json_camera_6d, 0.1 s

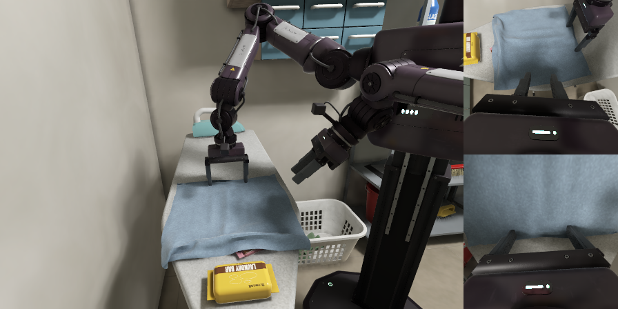R -13 83 769, 5 92 39, -99 8 -7, 106. L 165 48 584, -63 66 41, 18 -39 90, 40. Camera 1269, -4 -92 -39
{"right": {"position": [-0.013, 0.083, 0.769], "rotation": [0.093, 0.384, -0.919, -0.995, 0.078, -0.068], "gripper": 0.106}, "left": {"position": [0.165, 0.048, 0.584], "rotation": [-0.760, -0.638, -0.128, 0.175, -0.390, 0.904], "gripper": 0.040}}

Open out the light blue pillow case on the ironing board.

{"right": {"position": [-0.014, 0.081, 0.778], "rotation": [0.092, 0.387, -0.917, -0.995, 0.079, -0.066], "gripper": 0.106}, "left": {"position": [0.164, 0.048, 0.584], "rotation": [-0.760, -0.638, -0.128, 0.175, -0.390, 0.904], "gripper": 0.040}}
